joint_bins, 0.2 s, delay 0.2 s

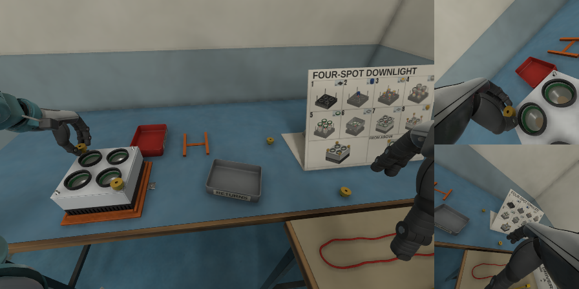R joints 119 28 -62 133 86 -115 99, 399 -93 250, 0 0 -100, 100 0 0, 96, tips 15 -12 123, 21 106 124, 4 106 125. L joints 59 132 -60 133 74 -40 58, 347 529 118, 0 0 -100, -85 -52 0, 23, tips 15 -29 124, 22 -66 125, 4 -66 125. Torso joints 180. Base. Camera 200 39 439, 67 35 -66, 46 -89 0

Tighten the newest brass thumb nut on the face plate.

128 128 128 128 128 128 128 255 128 128 128 128 128 128 128 128 128 128 128 128 128 128 128 128 131 128 132 128 128 125 128 128 125 128 128 128 128 128
